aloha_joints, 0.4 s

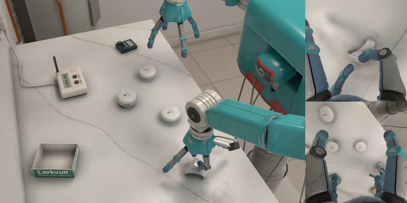R joints 97 43 -49 98 107 -115 -8, 401 -121 252, 0 0 -100, 0 100 0, 126, tips 0 -73 123, 72 0 123, 0 72 123, -72 0 123. L joints 102 50 -100 106 -75 66 164, 433 146 30, -2 -3 -100, -6 100 -3, 17, tips 0 15 111, 97 0 108, 0 -15 111, -96 0 109. Torso joints 430. Camera 741 640 811, -24 -67 -70, -94 34 0
[1.789, 0.871, -1.741, 1.847, -1.311, 1.156, 2.859, 0.14, 0.000, 0.015, 0.111, 0.097, 0.000, 0.108, 0.000, -0.015, 0.111, -0.096, 0.000, 0.109, 1.691, 0.752, -0.848, 1.709, 1.873, -2.010, -0.147, 1.00, 0.000, -0.073, 0.123, 0.072, 0.000, 0.123, 0.000, 0.072, 0.123, -0.072, 0.000, 0.123, 0.430]

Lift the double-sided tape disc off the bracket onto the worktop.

[1.779, 0.873, -1.741, 1.855, -1.323, 1.141, 2.848, 0.01, 0.000, 0.013, 0.110, 0.096, 0.000, 0.109, 0.000, -0.010, 0.109, -0.096, 0.000, 0.109, 1.691, 0.752, -0.848, 1.709, 1.872, -2.010, -0.147, 1.00, 0.000, -0.073, 0.123, 0.072, 0.000, 0.123, 0.000, 0.072, 0.123, -0.072, 0.000, 0.123, 0.430]
